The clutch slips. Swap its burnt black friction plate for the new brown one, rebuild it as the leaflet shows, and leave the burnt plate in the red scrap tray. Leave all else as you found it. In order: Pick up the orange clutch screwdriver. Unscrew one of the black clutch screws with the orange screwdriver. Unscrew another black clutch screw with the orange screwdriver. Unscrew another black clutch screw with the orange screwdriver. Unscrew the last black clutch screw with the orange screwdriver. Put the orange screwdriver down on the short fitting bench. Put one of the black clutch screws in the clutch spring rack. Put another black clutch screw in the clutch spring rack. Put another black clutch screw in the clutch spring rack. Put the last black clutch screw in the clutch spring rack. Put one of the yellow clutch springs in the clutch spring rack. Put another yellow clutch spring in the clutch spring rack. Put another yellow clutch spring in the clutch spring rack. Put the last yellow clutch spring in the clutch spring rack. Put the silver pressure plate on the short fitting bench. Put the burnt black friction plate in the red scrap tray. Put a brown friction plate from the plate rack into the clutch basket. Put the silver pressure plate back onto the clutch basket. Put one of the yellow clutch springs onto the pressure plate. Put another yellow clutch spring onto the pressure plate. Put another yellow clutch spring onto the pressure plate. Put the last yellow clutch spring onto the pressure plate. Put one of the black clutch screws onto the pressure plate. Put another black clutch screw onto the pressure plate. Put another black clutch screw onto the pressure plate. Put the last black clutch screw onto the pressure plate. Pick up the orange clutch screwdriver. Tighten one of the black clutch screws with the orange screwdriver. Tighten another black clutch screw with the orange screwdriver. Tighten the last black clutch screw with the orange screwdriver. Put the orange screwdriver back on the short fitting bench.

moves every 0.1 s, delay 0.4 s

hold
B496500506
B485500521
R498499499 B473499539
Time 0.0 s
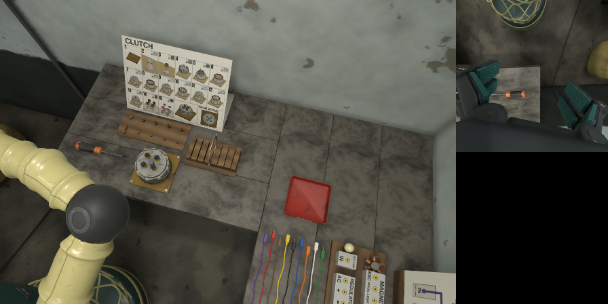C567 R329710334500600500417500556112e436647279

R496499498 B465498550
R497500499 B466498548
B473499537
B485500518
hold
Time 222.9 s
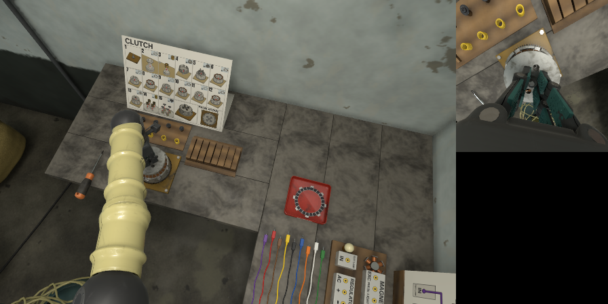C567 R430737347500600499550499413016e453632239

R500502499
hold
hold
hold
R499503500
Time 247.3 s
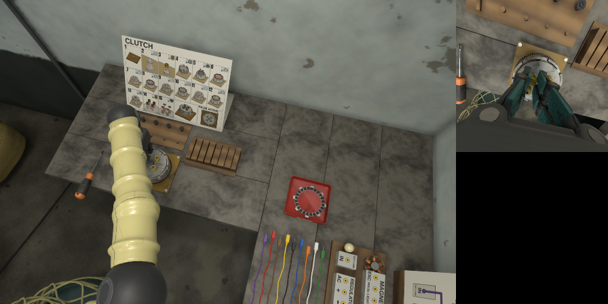C567 R426737353500600500597500475014e459642243

R501500501
R500500501
R499499501
R498499501
R497499499
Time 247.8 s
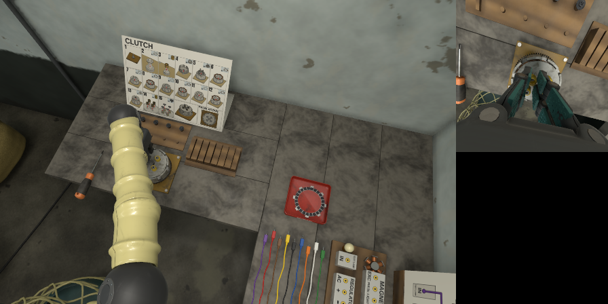C567 R427737353500600500597500475014e459642243

hold
R500500499
hold
hold
hold
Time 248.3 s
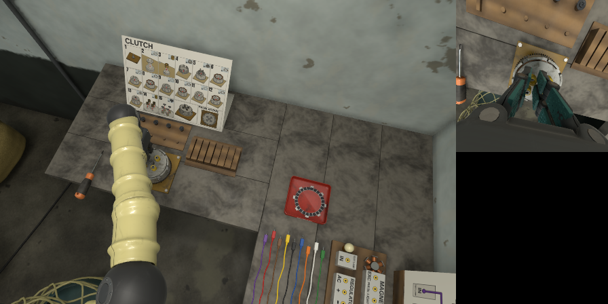C567 R426737353500600500597500474014e458642243

R500504500
R500509500
R499510500
R499508499500500500514
R499504499500500500510
hold
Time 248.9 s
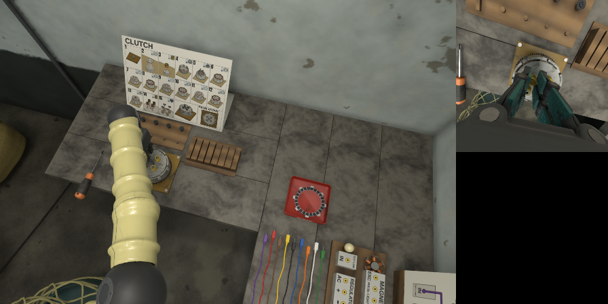C567 R427738353500600500597500474014e459642243

hold
hold
hold
R500492500
R502486503e500498499
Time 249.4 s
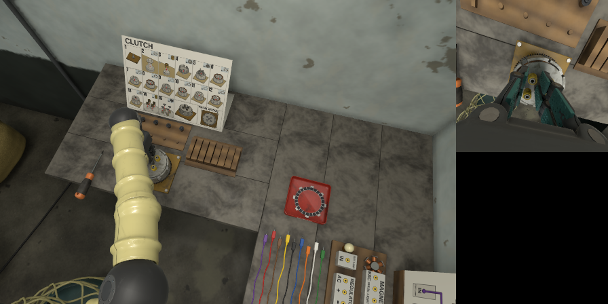C567 R426741353500600500597500475024e459643244

R513484519e497505509
R525490537e493514522
R534505550e491525534
R537520554e489534541
R537530553e487541544
R534535550e485545543
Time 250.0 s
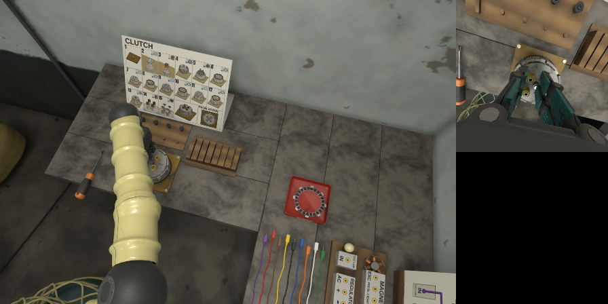C567 R429736356500600501597500475024e458643245

R526538540e487542536
R518538527e491536527
R510525513
R503512504
R500505500
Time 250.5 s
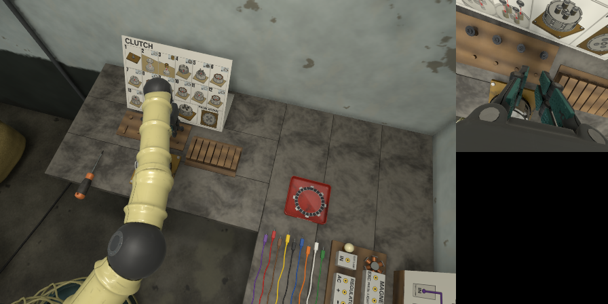C567 R448746383499600499597501474024e452662266

R499505500
R500505500
R500504500500500499476
hold
hold
